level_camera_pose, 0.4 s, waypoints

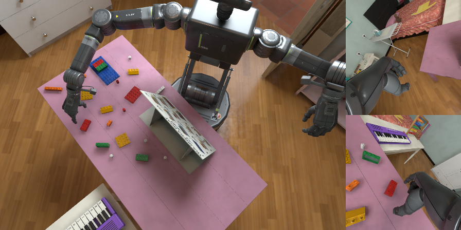R -452 1138 448, 0 100 0, -38 1 -93, 55, tips 15 -1 124, 15 95 125, 6 44 74, -10 40 66, -22 39 60. L 521 814 287, 0 100 0, 9 0 100, 26, tips 15 -26 124, 21 -67 126, 4 -67 125, -12 -68 122, -28 -70 109. Base. Camera 1223, 2 93 37, 100 -3 0
R387785362500600500462501407055t500500500i500500500m500500500r500500500l500500500 L630704322500600500509500600026t500500500i500500500m500500500r500500500l500500500 B500500500

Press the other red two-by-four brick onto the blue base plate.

R389789352500600500466500406055 Lr500499500
